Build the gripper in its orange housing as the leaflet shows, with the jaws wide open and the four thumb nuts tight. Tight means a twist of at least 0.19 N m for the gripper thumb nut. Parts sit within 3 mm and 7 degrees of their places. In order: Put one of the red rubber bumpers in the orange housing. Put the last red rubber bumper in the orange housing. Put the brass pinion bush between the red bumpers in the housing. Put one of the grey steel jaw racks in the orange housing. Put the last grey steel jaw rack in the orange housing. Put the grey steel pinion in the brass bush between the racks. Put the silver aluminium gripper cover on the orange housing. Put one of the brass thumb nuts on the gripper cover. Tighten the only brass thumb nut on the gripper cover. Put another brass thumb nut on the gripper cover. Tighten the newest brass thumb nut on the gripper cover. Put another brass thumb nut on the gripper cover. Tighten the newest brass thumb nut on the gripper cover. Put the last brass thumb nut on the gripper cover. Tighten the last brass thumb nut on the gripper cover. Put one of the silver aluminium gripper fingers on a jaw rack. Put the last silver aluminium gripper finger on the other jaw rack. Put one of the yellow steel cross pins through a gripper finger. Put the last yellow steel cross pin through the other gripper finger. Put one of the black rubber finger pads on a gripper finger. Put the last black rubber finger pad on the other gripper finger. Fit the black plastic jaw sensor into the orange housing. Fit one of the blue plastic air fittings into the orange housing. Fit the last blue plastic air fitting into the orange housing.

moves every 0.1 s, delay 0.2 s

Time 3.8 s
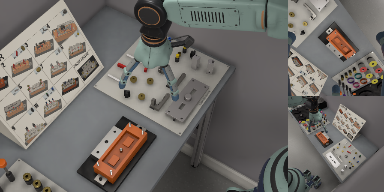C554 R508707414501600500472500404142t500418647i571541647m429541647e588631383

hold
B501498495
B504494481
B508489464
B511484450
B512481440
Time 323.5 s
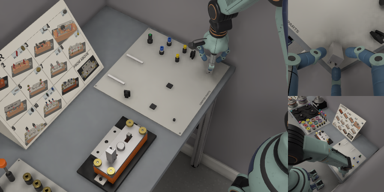C554 R564775485500600500519500598038t500473647i524513646m477514647e584644435

hold
Rt500505500i496498500m504497500
hold
Rt500505500i496498500m504497500
Rt500505500i496498500m504497500
Rt500505500i496498500m504498500
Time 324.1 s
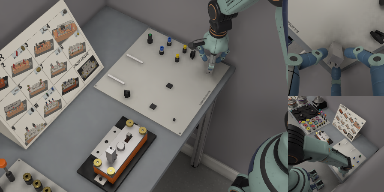C554 R564775486500600500519500598031t500477647i521512647m480512647e584644435

Rt500505500i496498500m504498500
Rt500501500i499500500m501500500
Rt500503498i495497497m505497497
R500500500t500506497i491495495m510495495
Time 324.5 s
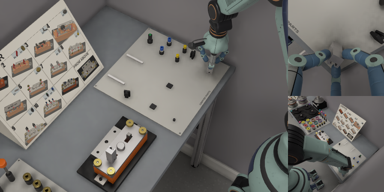C554 R564775485500600500519500598024t500481647i518510647m482510647e584644435

hold
Ri492496497
Rm508496497
Ri492497497
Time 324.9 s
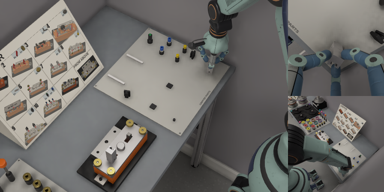C554 R564775485500600500519500598021t500483646i517509646m483509646e584644435

hold
hold
R500492500500498500500
R499483499500495500500
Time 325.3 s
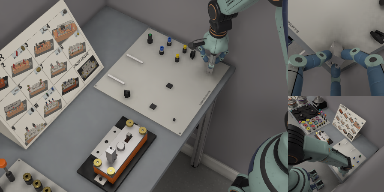C554 R564775485500600500519500598021t500483646i517509646m483509646e584644435

R497472497500485500500
R494465494500474500500
R488464488500463500500
R482468481500455499500
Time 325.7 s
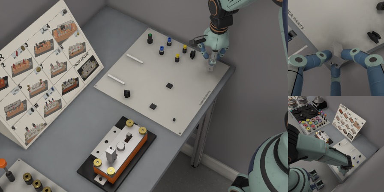C554 R563766485500600500503500600021t500483646i517509646m483509646e587639428

R478476476500452499500i491497496m509497496
R475484473499450500500
R473491472499451500500
R471495470499451500500
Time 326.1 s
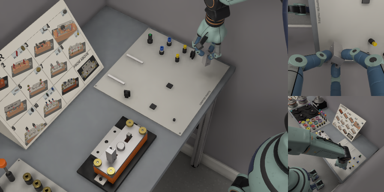C554 R555753476500600501440500580021t500483646i517510646m483509646e588634418

R471498468500451500500
R471499469500451500500
R471499469500450500500
R472499470499451500500
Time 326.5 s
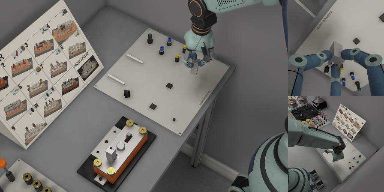C554 R544752465500600500404500527021t500483646i517509646m483509646e587633414

R472498470499450500500
R472499471499451500500
R471499470500451500500
R471499469500451500500
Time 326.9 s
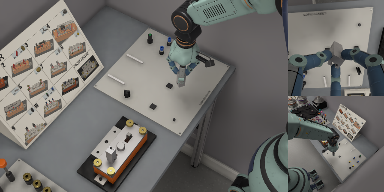C554 R530751450501600500416501446021t500483646i517510646m483509646e583633409

R471498468499451500500
R470498468499451501500t500504498m510498496
R468499466499450501500
R467499465499451500500
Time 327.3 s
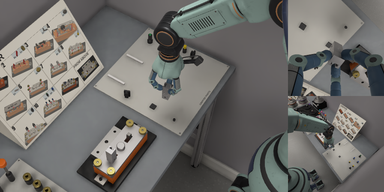C554 R517750436501600501475501403021t500483646i517510646m483509646e578634406

R465498463500451500500
R463498461500452501500
R465501461499457500500
R469504467499464500500
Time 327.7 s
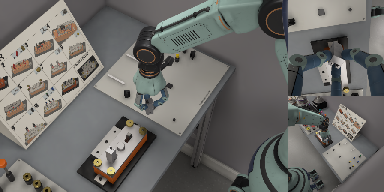C554 R502750421501600501547500412021t500483646i517510646m484510646e570637402

R480510479499476501500
R491514490499487501500
R497509497500495501500
hold
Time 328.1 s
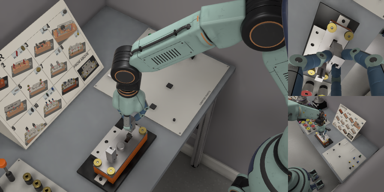C554 R491753408501600500582499442021t500483646i517510646m484510646e562642400

Rt500503499i491498496
R501500501
hold
R500501501499500499500i490498496
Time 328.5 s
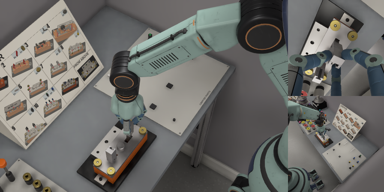C554 R491754408500600501583500445021t500483646i517510646m484510646e562642400

R499503501498501499500
R498504501498501499500
R499503500499501498500
R500504500
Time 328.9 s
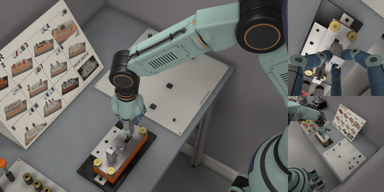C554 R491755409501600499583498444021t500483646i517510646m484510646e560643400

R500505500
R500505500
R500504500
R500505500t500502499
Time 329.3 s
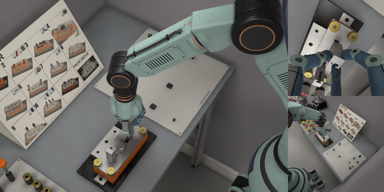C554 R491757409503600498582497443021t500483646i517510646m484510646e559644401

R500505500
R500505500
R500504500
R500504500
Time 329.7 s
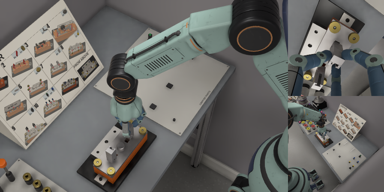C554 R491759408503600498582496443021t500483646i517510646m484510646e558645401

R500504501
R502503502
R503501503500501500500
hold
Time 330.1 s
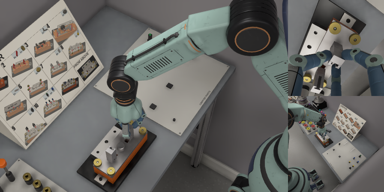C554 R491761409503600498582497443021t500483646i517510646m484510646e557645401

hold
hold
Rt500501499i495499498m505499498
Rt500499500i499500500m501500500
R500500500t500498500i502501500m498501500
